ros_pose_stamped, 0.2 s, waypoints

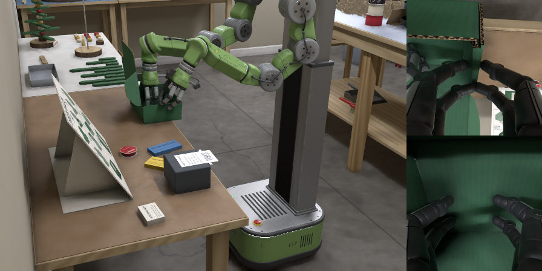R 602 -39 858, 8 -1 -100, 2 100 0, 54, tips 19 -36 146, 18 34 145, -18 36 147, -18 -37 146. L 581 116 912, 56 -2 -83, 1 100 -1, 15, tips 18 15 145, 18 -16 145, -18 -5 140, -18 8 141. Base. Camera 1093 1733 1574, -35 -84 -42, -92 38 1
right_pose: {position: {x: 0.6022, y: -0.0390, z: 0.8578}, orientation: {x: 0.011, y: 0.999, z: -0.003, w: 0.039}}
right_gripper: {position: 0.0538}
right_thumb: {thumb_x: 0.0188, thumb_y: -0.0361, thumb_z: 0.1459}
right_index: {index_x: 0.0184, index_y: 0.0337, index_z: 0.1449}
right_middle: {middle_x: -0.0184, middle_y: 0.0362, middle_z: 0.1466}
right_ring: {ring_x: -0.0184, ring_y: -0.0368, ring_z: 0.1463}
left_pose: {position: {x: 0.5814, y: 0.1159, z: 0.9120}, orientation: {x: 0.005, y: 0.956, z: -0.009, w: 0.294}}
left_gripper: {position: 0.0151}
left_thumb: {thumb_x: 0.0183, thumb_y: 0.0154, thumb_z: 0.1453}
left_index: {index_x: 0.0184, index_y: -0.0157, index_z: 0.1451}
left_middle: {middle_x: -0.0184, middle_y: -0.0050, middle_z: 0.1397}
left_ring: {ring_x: -0.0184, ring_y: 0.0077, ring_z: 0.1413}
base: {forward: 0.0000, left: 0.0000, turn_left: 0.000}

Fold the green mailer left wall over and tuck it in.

right_pose: {position: {x: 0.6014, y: -0.0397, z: 0.8446}, orientation: {x: 0.011, y: 0.999, z: -0.003, w: 0.040}}
right_gripper: {position: 0.0579}
right_thumb: {thumb_x: 0.0189, thumb_y: -0.0366, thumb_z: 0.1468}
right_index: {index_x: 0.0184, index_y: 0.0360, index_z: 0.1468}
right_middle: {middle_x: -0.0184, middle_y: 0.0363, middle_z: 0.1465}
right_ring: {ring_x: -0.0184, ring_y: -0.0368, ring_z: 0.1464}
left_pose: {position: {x: 0.5806, y: 0.1174, z: 0.8957}, orientation: {x: 0.006, y: 0.960, z: -0.005, w: 0.279}}
left_gripper: {position: 0.0284}
left_thumb: {thumb_x: 0.0183, thumb_y: 0.0218, thumb_z: 0.1471}
left_index: {index_x: 0.0184, index_y: -0.0234, index_z: 0.1477}
left_middle: {middle_x: -0.0184, middle_y: -0.0290, middle_z: 0.1487}
left_ring: {ring_x: -0.0184, ring_y: 0.0277, ring_z: 0.1483}
base: {forward: -0.0001, left: -0.0001, turn_left: 0.000}
